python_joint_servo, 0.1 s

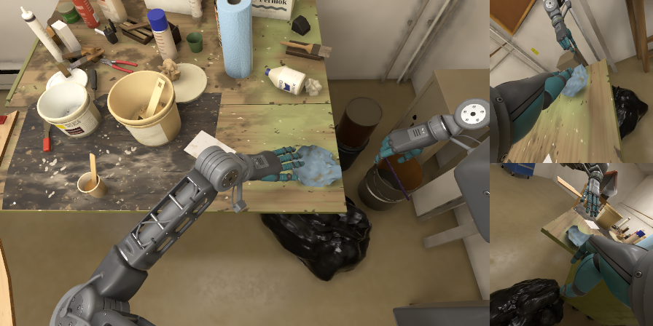R joints 91 65 -109 105 126 -47 -66, 473 -215 848, 1 9 -100, 9 99 9, 36, tips 15 12 125, 15 82 126, 6 44 74, -10 40 66. L joints 37 57 -45 123 76 -60 -22, 451 141 878, 11 -5 -99, -33 94 -8, 30, tips 56 -104 74, 27 -144 97, 5 -153 102, -18 -145 97. Torso joints 358. Base. Camera 145 215 1587, 46 -3 -89, -13 -99 -4
right.servo_j([1.580, 1.138, -1.903, 1.830, 2.192, -0.813, -1.158])
right.gripper.move(0.036)
right.move_thumb(0.015, 0.012, 0.125)
right.move_index(0.015, 0.082, 0.126)
right.move_middle(0.006, 0.044, 0.074)
right.move_ring(-0.010, 0.040, 0.066)
left.servo_j([0.638, 0.999, -0.778, 2.143, 1.323, -1.051, -0.381])
left.gripper.move(0.030)
left.move_thumb(0.056, -0.104, 0.074)
left.move_index(0.027, -0.144, 0.097)
left.move_middle(0.005, -0.153, 0.102)
left.move_ring(-0.018, -0.145, 0.097)
torso.move(0.358)
base.move(0.000, 0.000, 0.000)

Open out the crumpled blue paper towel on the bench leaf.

right.move_ring(-0.010, 0.040, 0.067)
left.move_index(0.027, -0.143, 0.097)
